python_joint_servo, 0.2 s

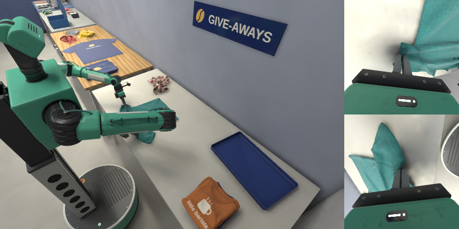R joints 76 18 -127 127 -153 87 36, 386 -61 30, 50 -3 -87, -87 -2 -50, 2. L joints 37 60 -63 110 74 -66 36, 472 268 27, 1 -33 -94, -12 -94 33, 5. Torso joints 707. Base. Camera 112 -840 950, 44 58 -69, 79 -61 0
right.servo_j([1.318, 0.307, -2.209, 2.209, -2.663, 1.513, 0.624])
right.gripper.move(0.002)
left.servo_j([0.649, 1.049, -1.096, 1.927, 1.292, -1.145, 0.621])
left.gripper.move(0.005)
torso.move(0.707)
base.move(0.000, 0.000, 0.000)

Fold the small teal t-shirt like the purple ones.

right.gripper.move(0.005)
left.servo_j([0.652, 1.046, -1.102, 1.927, 1.274, -1.156, 0.632])
left.gripper.move(0.021)
